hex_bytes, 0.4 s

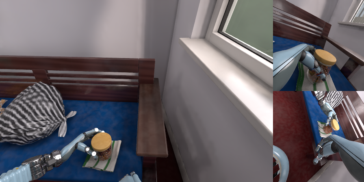R -15 584 105, 35 90 -26, -50 42 76, 37, tips 16 62 127, 25 116 128, 6 116 127, -11 117 122, -28 119 106. L -174 612 322, 85 50 -18, -21 0 -98, 86, tips 16 -40 129, 25 -143 127, 7 -141 127, -12 -136 123, -28 -140 106. Head -6 40. Camera 1163, 0 65 76, 100 0 0

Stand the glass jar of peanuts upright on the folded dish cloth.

8028007FF8007FF7FFA698008008008008008008008008008008008008008008007FF8027FD8018007FF0008059027CF80A7157F38017238007FF72E7F77F07177B1800800
